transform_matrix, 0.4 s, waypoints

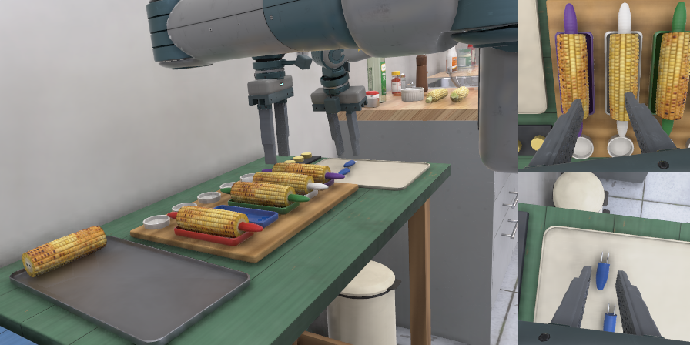R 537 -441 50, -1 -26 -97, -100 3 0, 34. L 583 -182 97, 1 -1 -100, -14 99 -1, 57. Base. Camera 23 654 321, 57 -78 -25, -82 -57 -10
right matrix: -0.030 -1.000 -0.011 0.537 -0.966 0.031 -0.256 -0.441 0.256 0.003 -0.967 0.050; gripper: 0.034
left matrix: -0.990 -0.141 0.005 0.583 -0.141 0.990 -0.006 -0.182 -0.004 -0.007 -1.000 0.097; gripper: 0.057
base: 0.000 0.000 0.000

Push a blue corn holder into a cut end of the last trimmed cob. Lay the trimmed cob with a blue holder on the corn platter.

right matrix: -0.030 -1.000 -0.007 0.536 -0.965 0.031 -0.261 -0.439 0.261 -0.001 -0.965 0.049
left matrix: -0.816 -0.579 -0.003 0.643 -0.579 0.816 -0.003 -0.025 0.004 -0.001 -1.000 0.096; gripper: 0.055
